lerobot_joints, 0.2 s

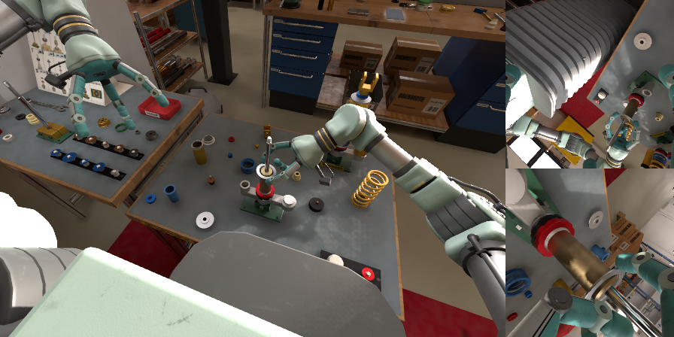R joints 64 15 -66 81 -99 90 90, 451 97 905, -39 68 -62, -31 54 78, 54, tips 0 29 102, 34 18 147, -33 18 147. L joints 108 75 -91 92 -100 148 30, 335 380 1105, -37 -56 -74, 40 61 -68, 142, tips 0 82 147, 71 -41 147, -71 -41 147. Torso joints 335. Base. Head 19 51. Camera 97 28 1367, 59 21 -78, 33 -94 0
{"right_j1.pos": 64.1, "right_j2.pos": 15.0, "right_j3.pos": -66.4, "right_j4.pos": 80.7, "right_j5.pos": -99.1, "right_j6.pos": 90.3, "right_j7.pos": 89.9, "right_grip.pos": 38, "right_thumb_x.pos": 0.0, "right_thumb_y.pos": 28.7, "right_thumb_z.pos": 102.5, "right_index_x.pos": 34.2, "right_index_y.pos": 18.2, "right_index_z.pos": 147.3, "right_middle_x.pos": -33.5, "right_middle_y.pos": 18.3, "right_middle_z.pos": 146.7, "left_j1.pos": 108.3, "left_j2.pos": 75.4, "left_j3.pos": -91.0, "left_j4.pos": 92.3, "left_j5.pos": -99.9, "left_j6.pos": 147.8, "left_j7.pos": 29.9, "left_grip.pos": 100, "left_thumb_x.pos": 0.0, "left_thumb_y.pos": 82.0, "left_thumb_z.pos": 146.6, "left_index_x.pos": 71.1, "left_index_y.pos": -41.0, "left_index_z.pos": 146.5, "left_middle_x.pos": -71.1, "left_middle_y.pos": -41.0, "left_middle_z.pos": 146.5, "t1.pos": 334.8, "forward.pos": 0.0, "left.pos": 0.0, "turn_left.pos": 0.0, "pan.pos": 19.5, "tilt.pos": 51.0}

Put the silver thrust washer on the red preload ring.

{"right_j1.pos": 62.1, "right_j2.pos": 14.9, "right_j3.pos": -67.2, "right_j4.pos": 79.4, "right_j5.pos": -99.4, "right_j6.pos": 89.0, "right_j7.pos": 87.8, "right_grip.pos": 28, "right_thumb_x.pos": 0.0, "right_thumb_y.pos": 28.6, "right_thumb_z.pos": 102.5, "right_index_x.pos": 22.8, "right_index_y.pos": 16.4, "right_index_z.pos": 144.9, "right_middle_x.pos": -21.3, "right_middle_y.pos": 16.6, "right_middle_z.pos": 144.0, "left_j1.pos": 108.3, "left_j2.pos": 75.4, "left_j3.pos": -91.0, "left_j4.pos": 92.3, "left_j5.pos": -99.9, "left_j6.pos": 147.8, "left_j7.pos": 29.9, "left_grip.pos": 100, "left_thumb_x.pos": 0.0, "left_thumb_y.pos": 82.0, "left_thumb_z.pos": 146.6, "left_index_x.pos": 71.1, "left_index_y.pos": -41.0, "left_index_z.pos": 146.5, "left_middle_x.pos": -71.1, "left_middle_y.pos": -41.0, "left_middle_z.pos": 146.5, "t1.pos": 334.8, "forward.pos": -0.2, "left.pos": 0.1, "turn_left.pos": 0.0, "pan.pos": 19.3, "tilt.pos": 51.0}
